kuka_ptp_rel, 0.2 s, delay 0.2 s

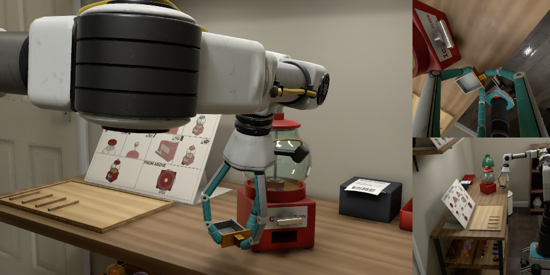R joints 68 88 -66 102 -82 78 4, 461 -420 59, 11 20 -97, -98 -12 -13, 42, tips 0 -31 199, 15 8 197, -28 19 200. Torso joints 279. Base. Camera -170 -898 359, 74 65 -15, 66 -75 0

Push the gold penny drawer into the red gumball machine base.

PTP_REL {A1 1.83, A2 -4.32, A3 -1.78, A4 -8.59, A5 0.84, A6 0.06, A7 -1.36}
GRIP(27.0)
